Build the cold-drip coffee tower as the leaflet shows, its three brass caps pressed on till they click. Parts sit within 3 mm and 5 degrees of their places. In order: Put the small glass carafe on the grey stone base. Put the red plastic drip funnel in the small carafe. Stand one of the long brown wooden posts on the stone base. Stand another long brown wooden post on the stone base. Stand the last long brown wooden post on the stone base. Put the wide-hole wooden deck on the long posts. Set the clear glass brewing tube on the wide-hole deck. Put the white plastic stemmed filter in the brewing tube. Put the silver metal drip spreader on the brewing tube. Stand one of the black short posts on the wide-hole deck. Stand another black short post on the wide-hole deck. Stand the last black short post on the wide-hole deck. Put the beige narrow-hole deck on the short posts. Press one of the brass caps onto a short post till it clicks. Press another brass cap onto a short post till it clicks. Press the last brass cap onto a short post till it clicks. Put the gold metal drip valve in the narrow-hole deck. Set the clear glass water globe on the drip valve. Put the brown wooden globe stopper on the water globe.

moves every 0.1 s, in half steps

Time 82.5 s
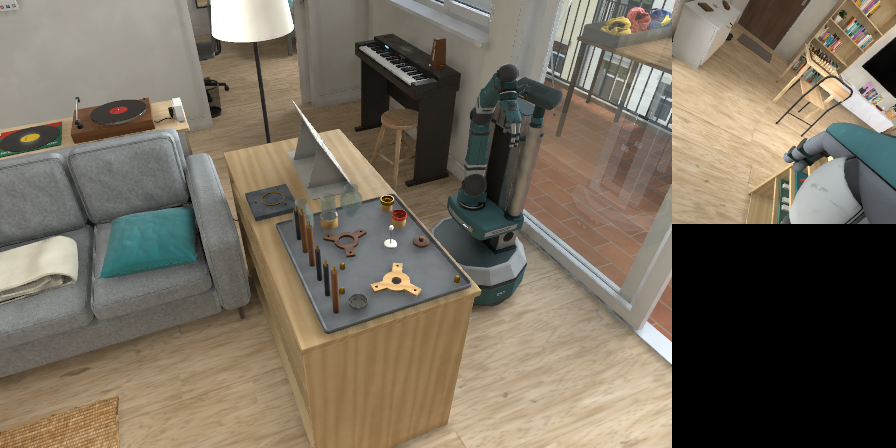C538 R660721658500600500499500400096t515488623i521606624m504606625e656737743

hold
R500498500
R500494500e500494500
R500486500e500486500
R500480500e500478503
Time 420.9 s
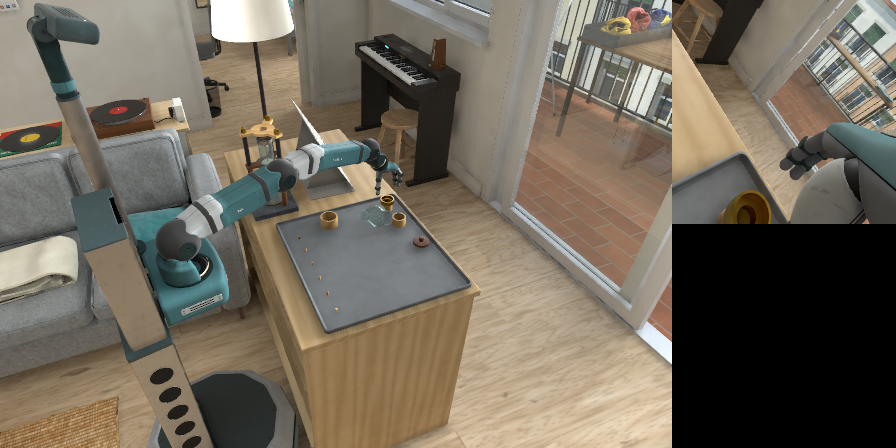C538 R539749619499600499576501565078t515501624i521593625m505593625e453685541

R503520500
hold
R500500500
hold
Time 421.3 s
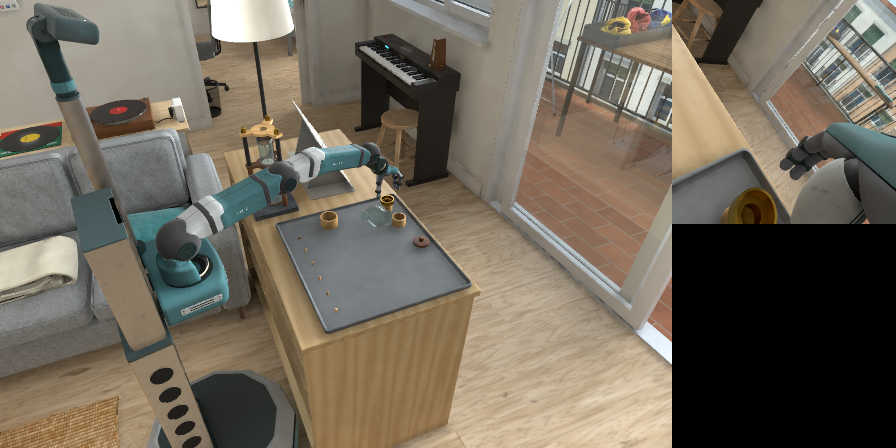C538 R540752619500600500576500565078t515501624i521593625m505593625e453686541

hold
R500504500i500499500
R500510500t500501500
R501516502t500506500i500497500m500498500
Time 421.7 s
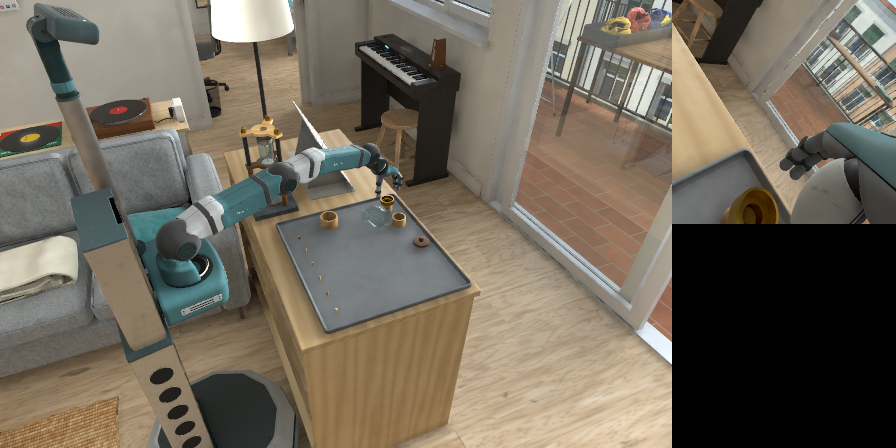C538 R540753619500600500576500565077t515501624i521593625m505593625e453687541

R501518502t500503500m500497500
R503522500t500506501i500496501
R503526500t500501500i500498500m500497500
R504528499t500504500i500498500m500499500
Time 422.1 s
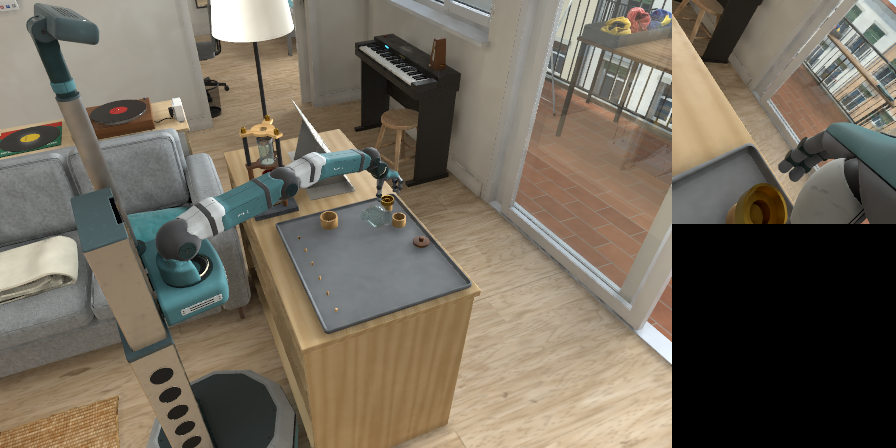C538 R540757619500600500576500565069t515506625i521589626m505590625e453692541

R503524500t500499500m500498500
R502518499t500504500i500499500m500498500
R500514500t500498500m500499500
hold
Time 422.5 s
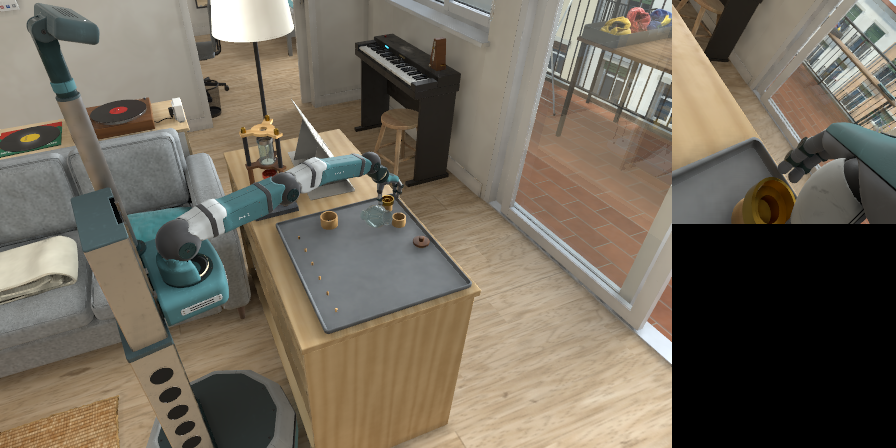C538 R540761619500600500576500565065t515508625i521588626m505588625e454696541

hold
hold
hold
Rt500504500i500496500m500495500
hold
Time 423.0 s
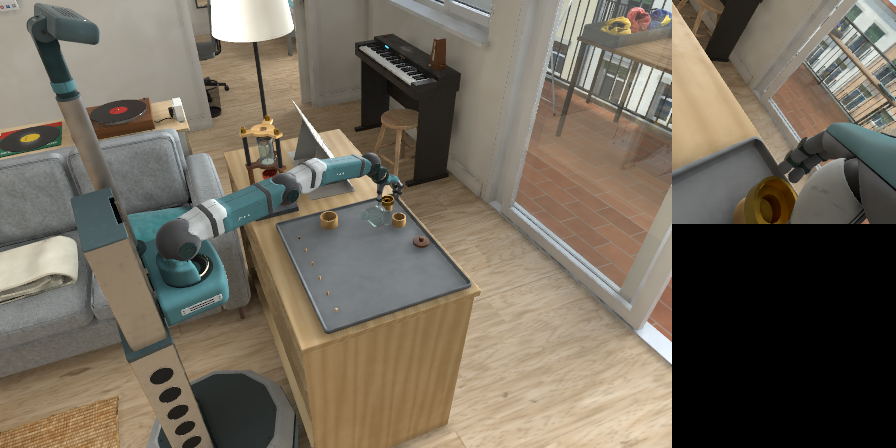C538 R540762619500600500576500565067t515506625i521587626m505588625e454696542

Rt500504500i500496500m500495500
Rt500504500i500496500m500495500
Rt500504500i500496500m500495500
Rt500504500i500495500m499495500
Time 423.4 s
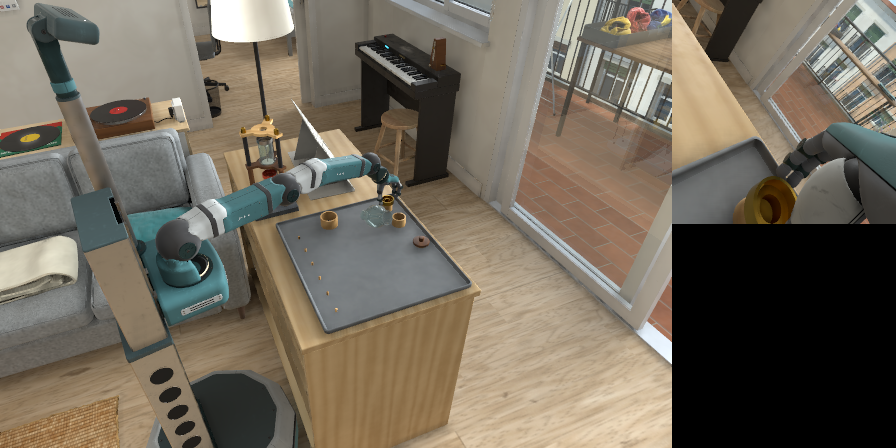C538 R540762619500600500576500565056t515511625i521582626m505581625e454696542

Rt500499500i500495500m499495500
Ri500495500m500495500
Ri500494500m500495500
Ri500494500m500495500
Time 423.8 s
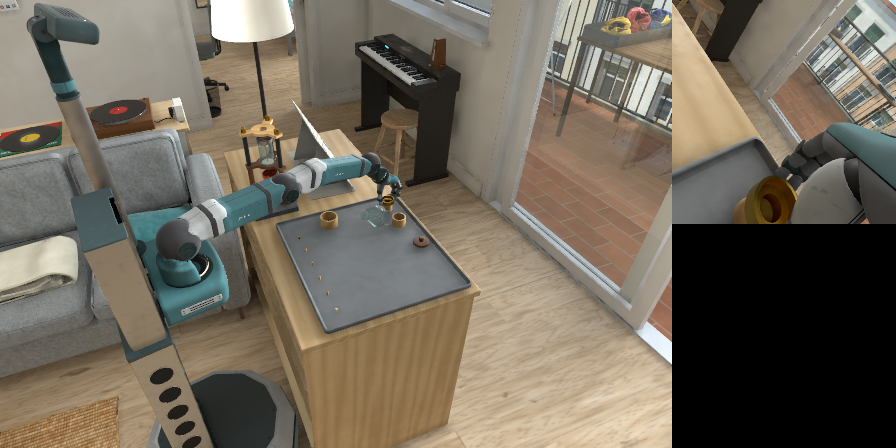C538 R540762619500600500576500565050t515510625i521576626m504575625e454696542

Ri500494500m500495500
Ri500499500m500495500
Rt500504499i500497499m500499499
Rt501512499i500493498m500498499
Rt501519498i500488497m500495498
Rt501520498i500487497m500494498
Rt501520498i499486497m500492498
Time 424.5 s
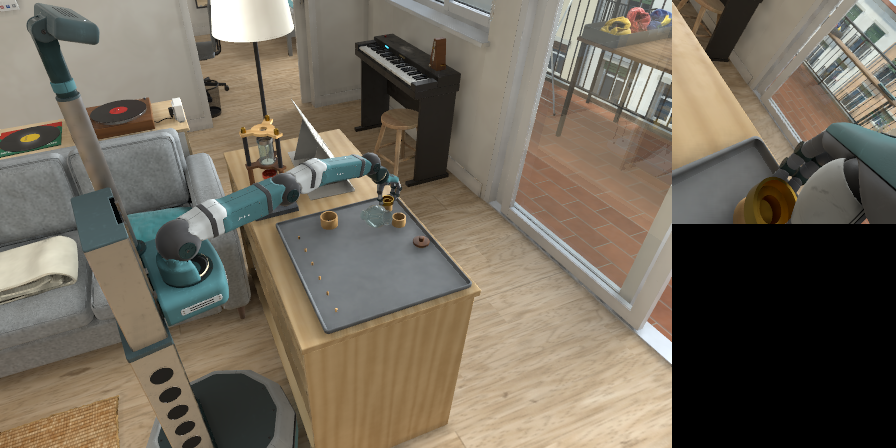C538 R540762619500600500576500565044t515512624i522571625m504572625e454696542

R500498500
R500494500
R500488500t501520497m501493498
R500482500
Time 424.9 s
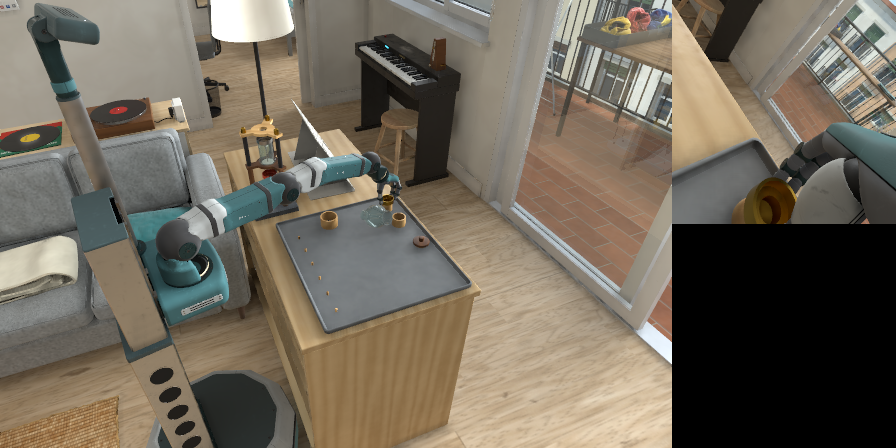C538 R540760619500600500576500565044t515512624i521571625m504571625e454695542

R502478499
R500474497
R499470498
R497470500
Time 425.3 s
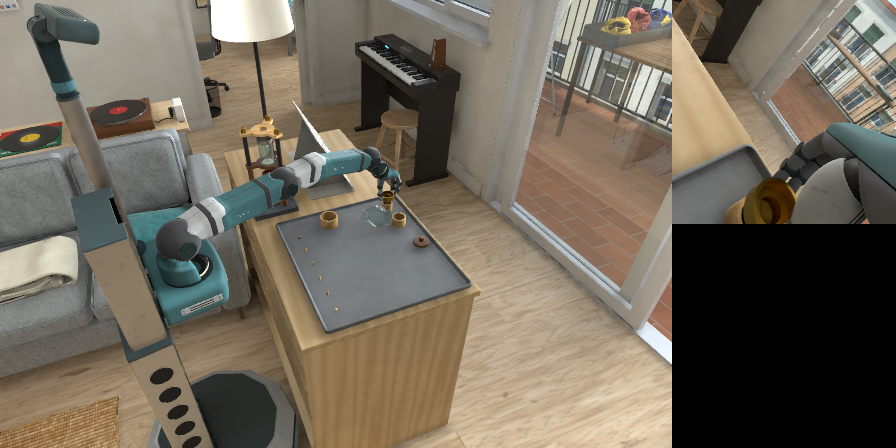C538 R540755619500600500576500565044t515512624i521571625m504571625e453691541

R498470501
R500470500
R499472498
R500474497
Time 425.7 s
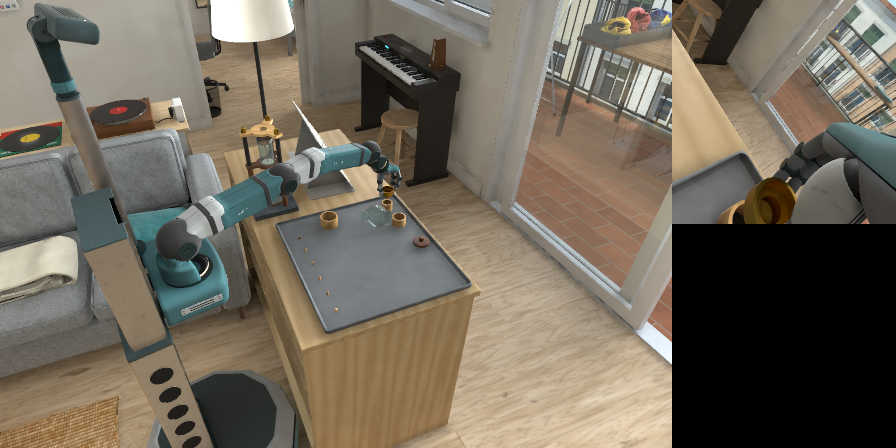C538 R540750619500600500576500565044t515512624i521571625m504571625e453688541

R502480499
R502490499
hold
R499498498
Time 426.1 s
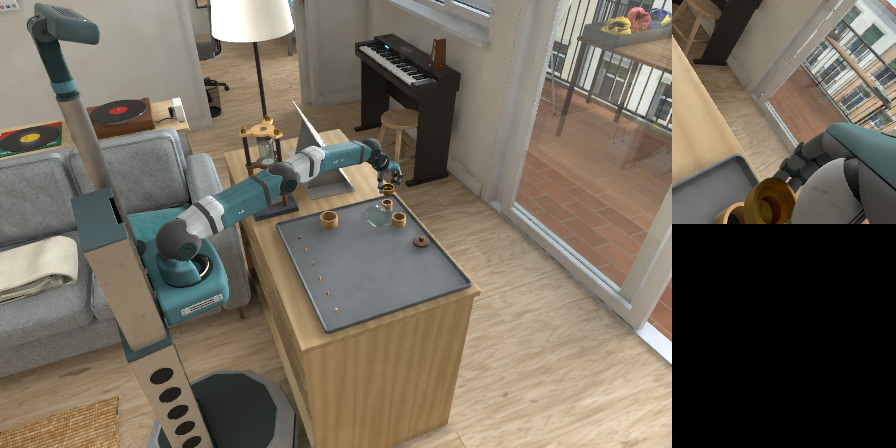C538 R540748619500600500576500565044t515512624i521571625m504571625e453687541

hold
hold
hold
R497490500
R496482498
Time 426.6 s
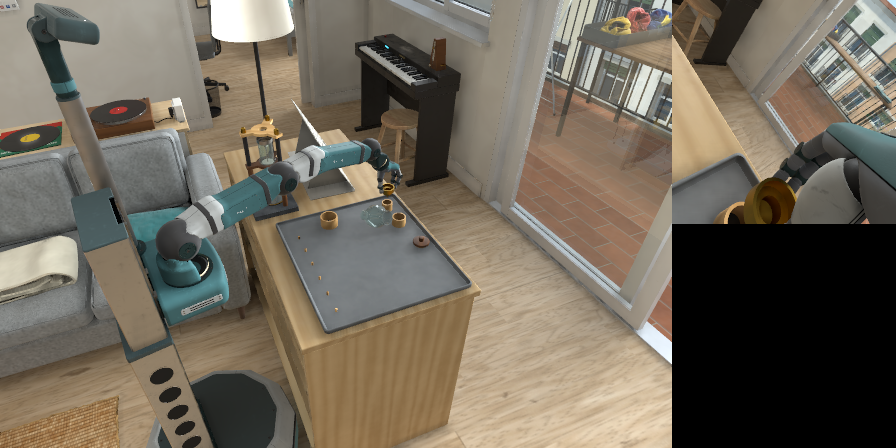C538 R540748619500600500576500565044t515512624i521571625m504571625e453686541

R493470497
R489464495
R487454495
R483448493
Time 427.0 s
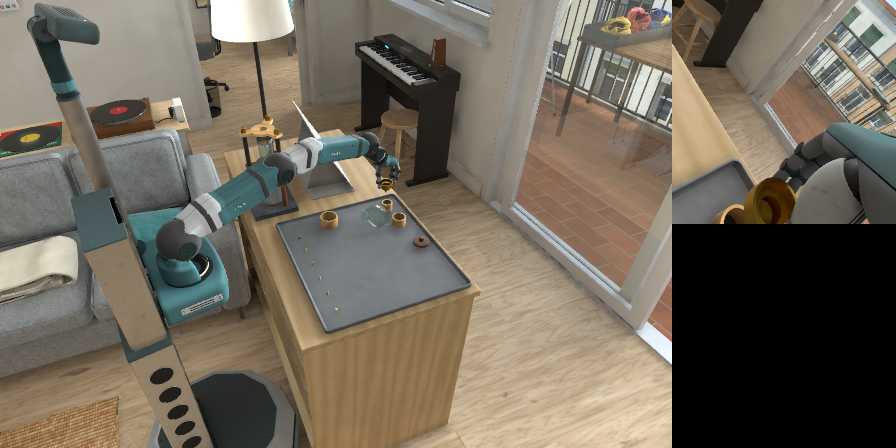C538 R538741618500600500576500565044t515512624i521571625m504571625e451677540

R480438492500498500500
R474432491
R459426490498496501500
R446426489498496501500
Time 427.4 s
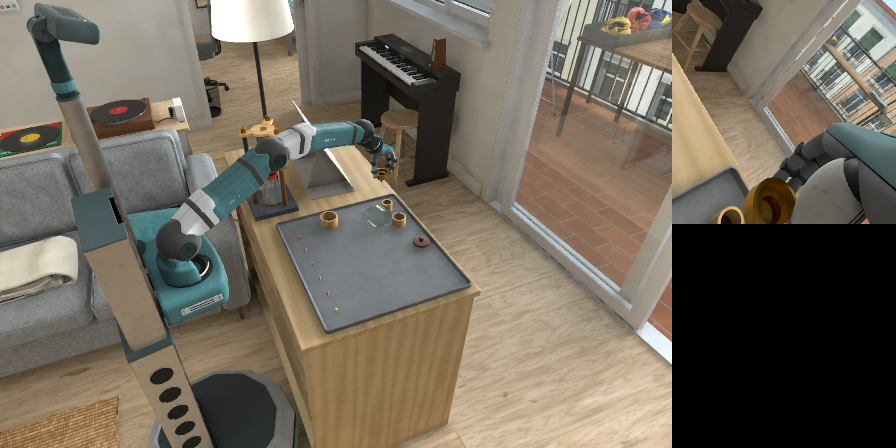C538 R533728617500600500575500566044t515512624i521571625m504571625e447662537

R436428489500494500500
R432434489500494500500
R431436492498494501500
R433436495498494501500
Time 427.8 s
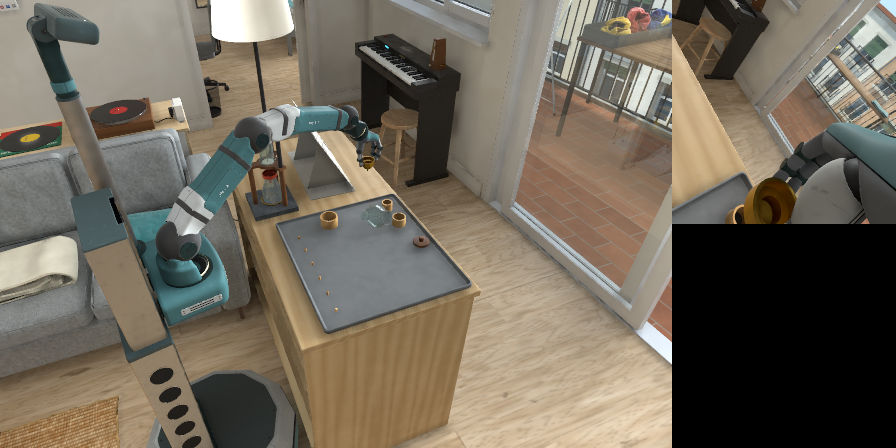C538 R519714615501600500573500569044t515512624i521571625m504571625e437645532

R434436493498494501500
R432436489498494501500
R429434489498494501500
R430434490500494500500
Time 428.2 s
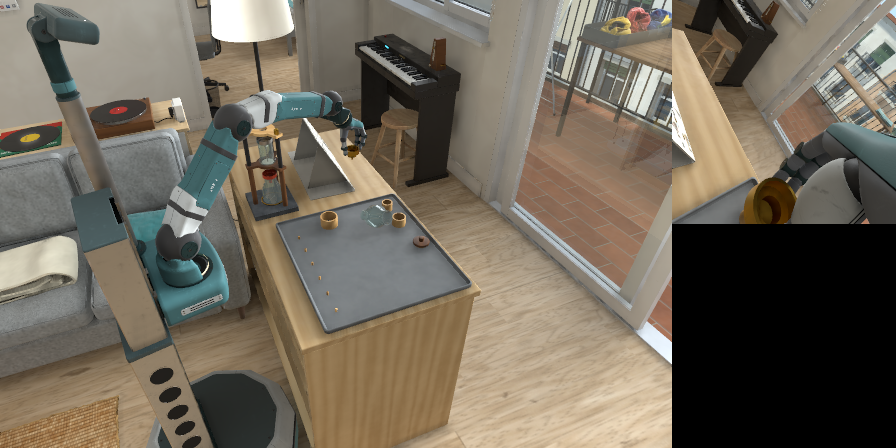C538 R505701613500600500569500572044t515512624i521571625m504571625e427633527

R431436492500492500500
R429436493498492501500
R430436490498492501500
R430434490498492501500
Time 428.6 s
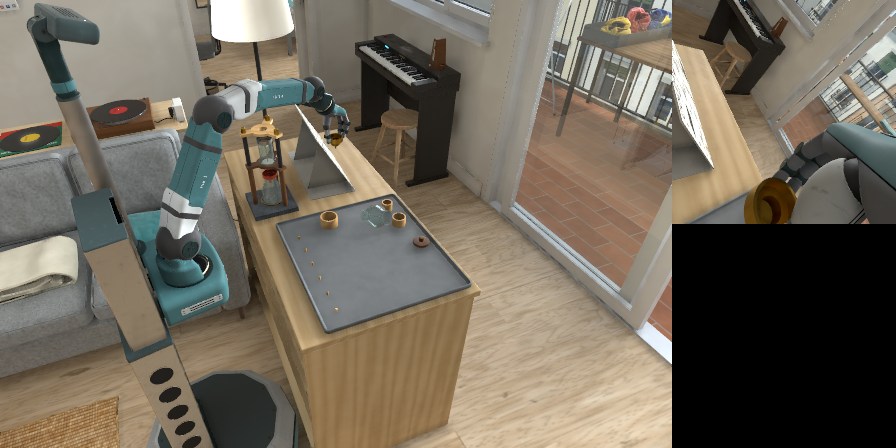C538 R491688611500600500565500576044t515512624i521571625m504571625e417625520

R427440497498490501500
R422446508500488500500
R418460523500486500500
R414470533500484503500
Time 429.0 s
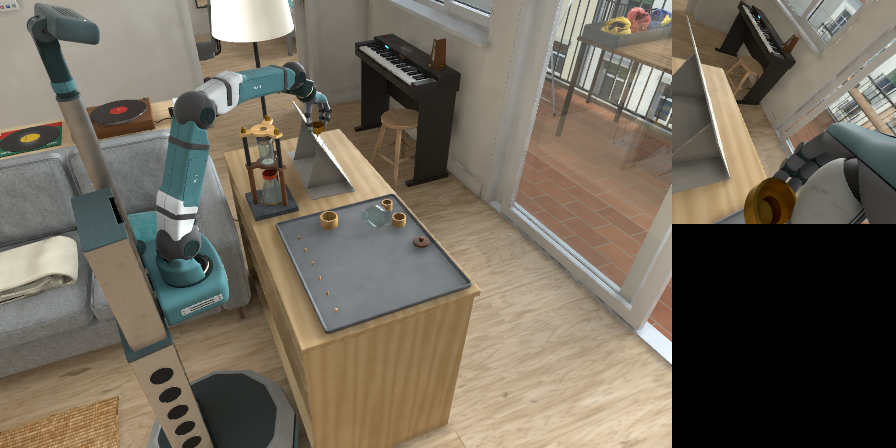C538 R476677612501600500558500581044t515512624i521571625m504571625e409620515

R412480542500484503500
R414486545501484502500
R413488546500482500500
R414486548500482500500
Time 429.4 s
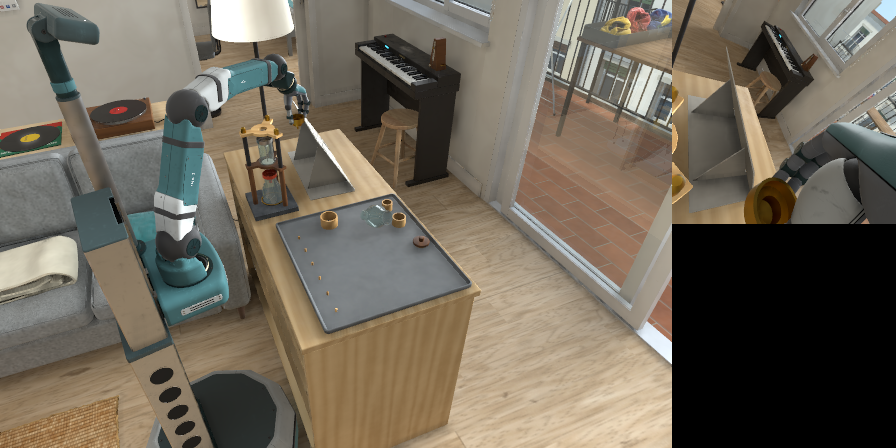C538 R458674621500600500548500588044t515512624i521571625m504571625e405619516

R414486548500482500500
R414486545500482500500
R415488542500482500500
R417490541501484502500
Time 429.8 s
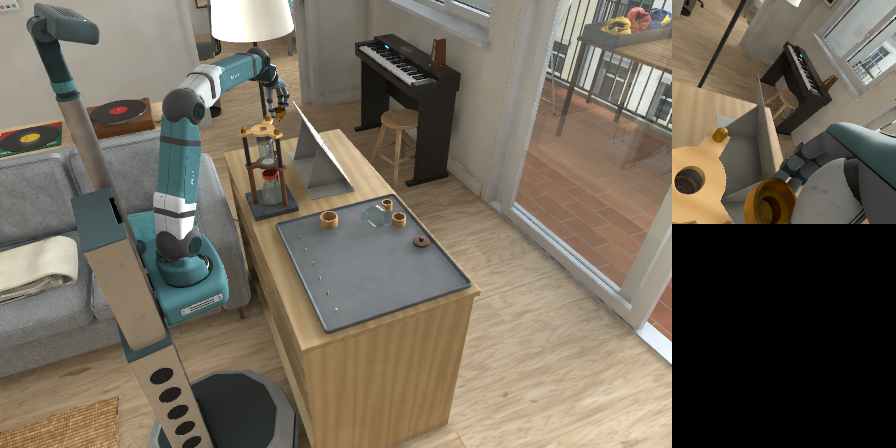C538 R442671630500600500536500593044t515512624i521571625m504571625e401620519

R421502538501486502500
R430516532500486500500
R449532521500490500500t500520497i500488497
R469542512
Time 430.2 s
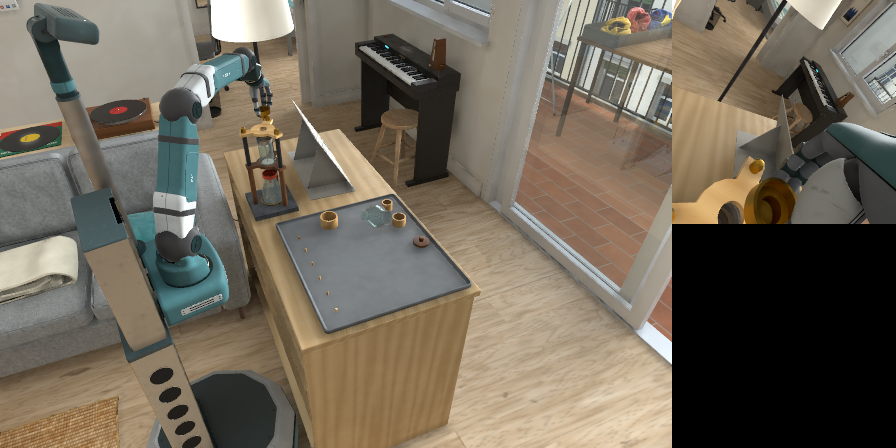C538 R428674636500600500528500596044t515512624i521571625m504571625e399621523

R485544506501498502500
R494540502
R497532502
R498522501
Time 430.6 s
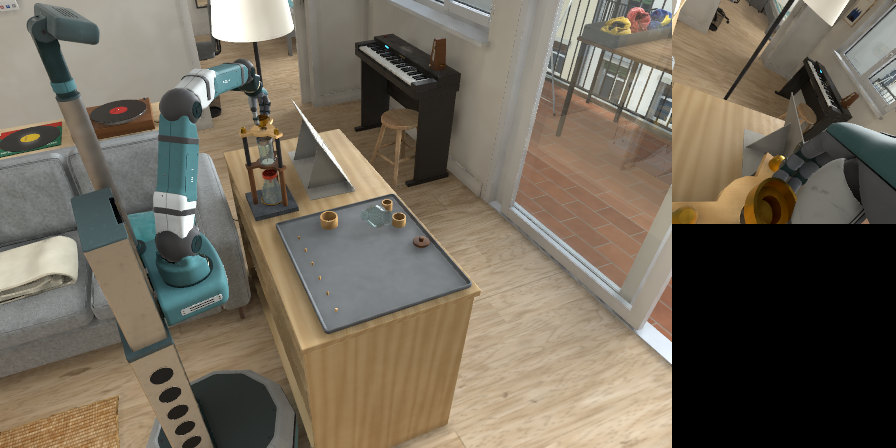C538 R426683637500600500527500596044t515512624i522571625m504571625e398622523

hold
R499502498
hold
hold
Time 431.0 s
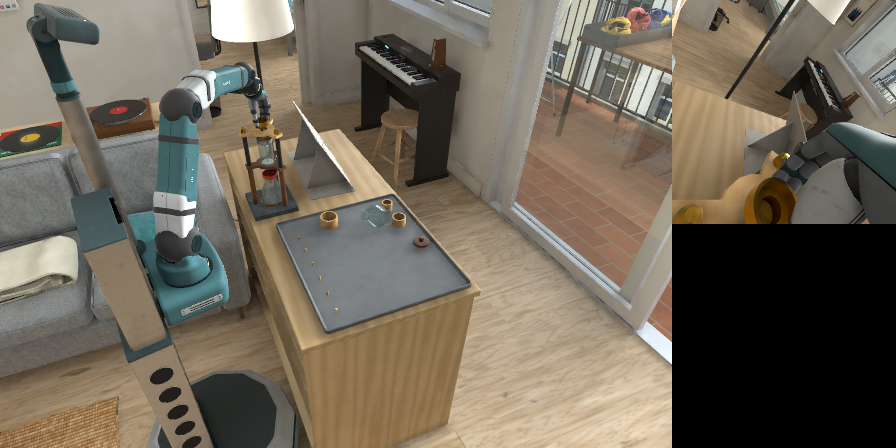C538 R426684637500600500527500596044t515512624i522571625m504571625e398622524

R503500500
R504504499
R504506499
R502506499
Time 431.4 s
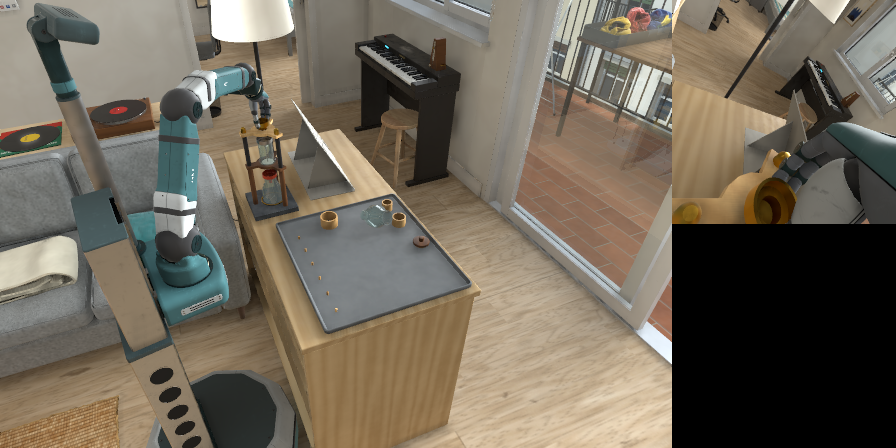C538 R427685638500600500527500596044t515512624i522571625m504571625e399622524

R502506499
R499508498
R500508500
R500508500500500500500
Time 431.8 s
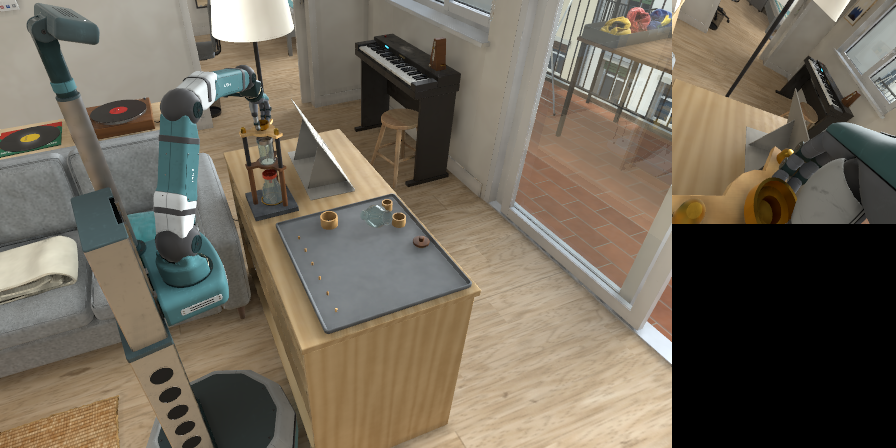C538 R426687638500600500527500596044t515512624i522571625m504571625e399622524

R500506500
R500506500
hold
hold
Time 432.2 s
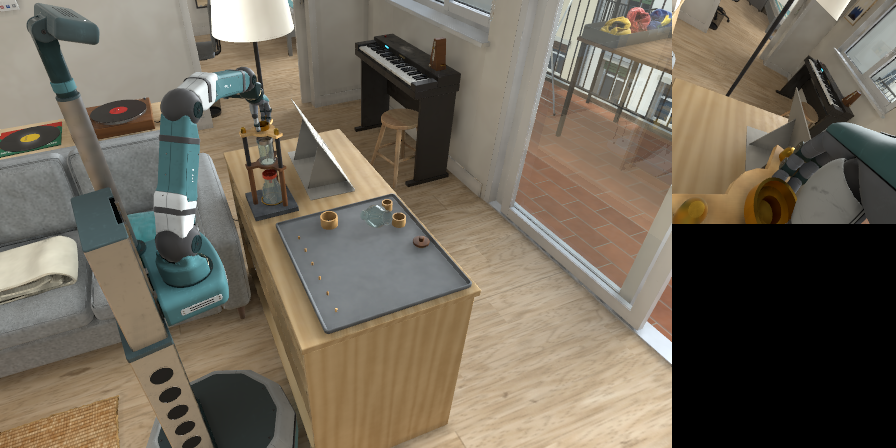C538 R426688638500600500527500596044t515512624i522571625m504571625e399622524

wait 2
Rt502520497
R502500499t501510499i499494499m500496499
Rt499500500i500499500m500499500
R500500497t500498500i500502500m500502500
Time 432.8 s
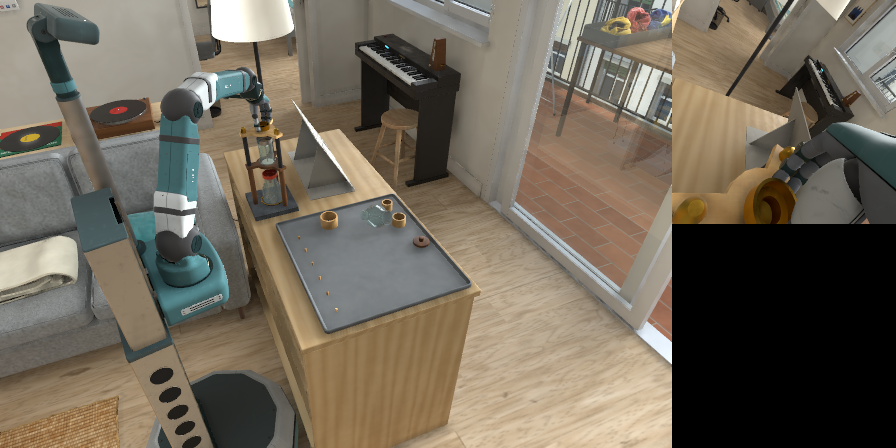C538 R427688638500600500527500596046t515510624i522571626m504571626e399622524

Rt500496500i500504500m500505500
Rt500496500i500510500m500510500
R500500500t500498500i500510500m500509500
Rt500503500i500506500m500505500
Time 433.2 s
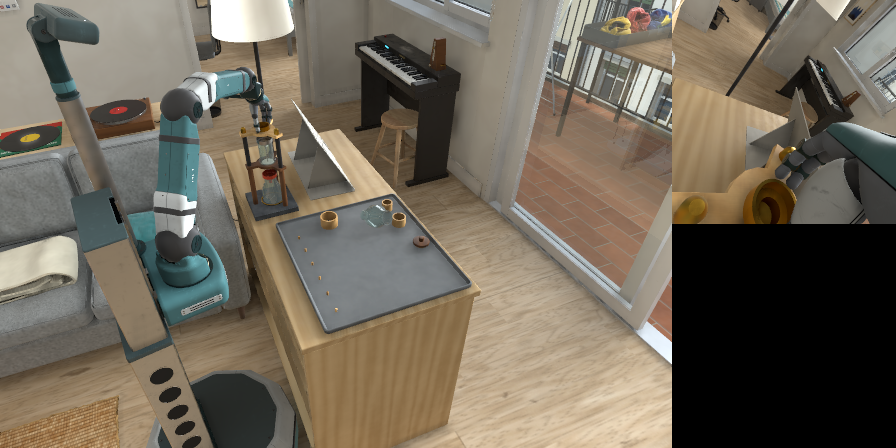C538 R427688637500600500527500596059t515507624i522581626m504581626e399622524

Rt500505500
Rt500502500i499502500m500502500
hold
R500498500t500499500i500503500m500503500
R500496500t500499500i500502500
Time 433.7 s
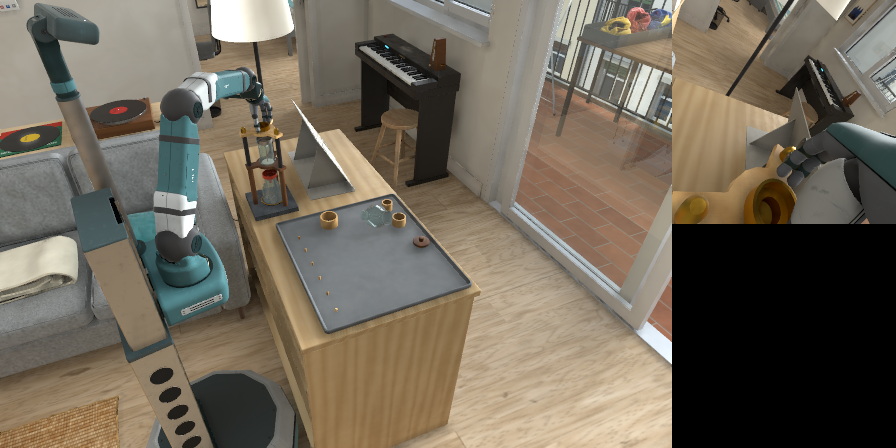C538 R426688637500600500527500596059t515509624i521583626m504583626e399622524

R500492500i500502500m500502500
R500486500
R500480500t500498500i500502500m500502500
R500474500
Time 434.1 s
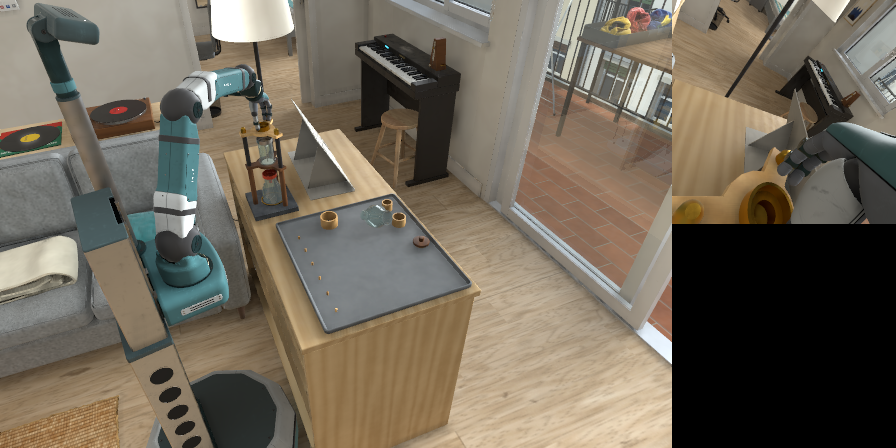C538 R426686638500600500527500596062t515509624i521585626m504585625e399622524

R502470499t500497500i500503500m500503500
R502464499
R499464498t500496500i500504500m500504500
R499466498
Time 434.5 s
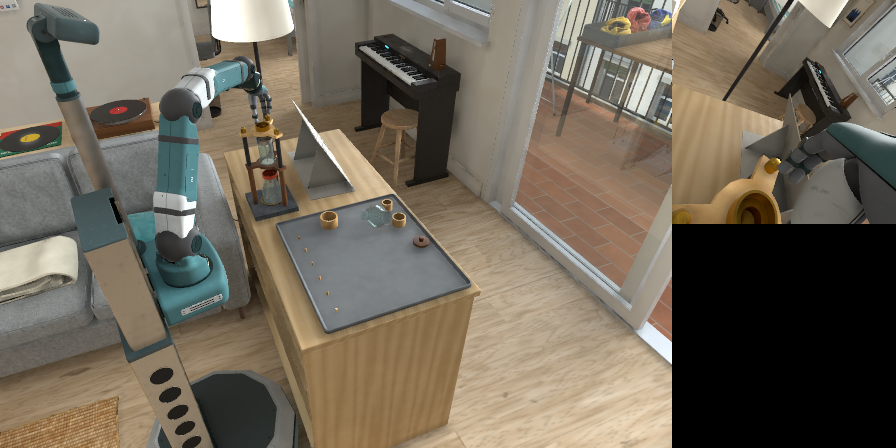C538 R427679637500600500527500596068t515506624i521588626m504588625e398621523

R499476498
hold
hold
hold
